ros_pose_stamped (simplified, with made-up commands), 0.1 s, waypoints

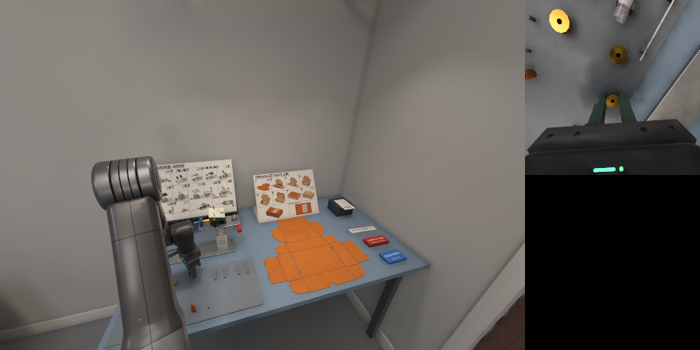R 503 -153 16, 0 1 -100, 99 10 0, 23. Camera -96 -59 707, 71 -58 -40, -63 -78 0
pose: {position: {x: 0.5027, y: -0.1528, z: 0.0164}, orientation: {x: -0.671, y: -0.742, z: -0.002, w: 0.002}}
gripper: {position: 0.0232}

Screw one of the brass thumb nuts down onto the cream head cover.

pose: {position: {x: 0.5017, y: -0.1523, z: 0.0401}, orientation: {x: -0.670, y: -0.742, z: 0.002, w: 0.001}}
gripper: {position: 0.0004}
